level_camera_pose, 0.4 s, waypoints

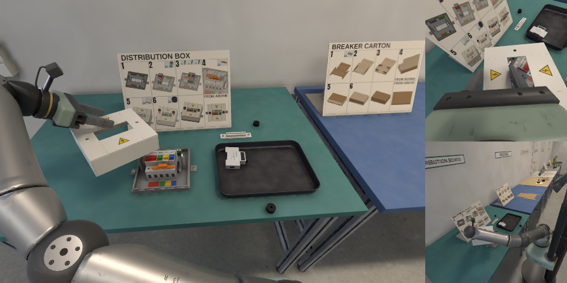R -312 352 463, 55 66 50, 67 1 -74, 61. Base. Camera 547, 0 69 72, 100 0 0
R422588366555566550567501426061 B500500500

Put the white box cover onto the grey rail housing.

R445589369571564530540499408051
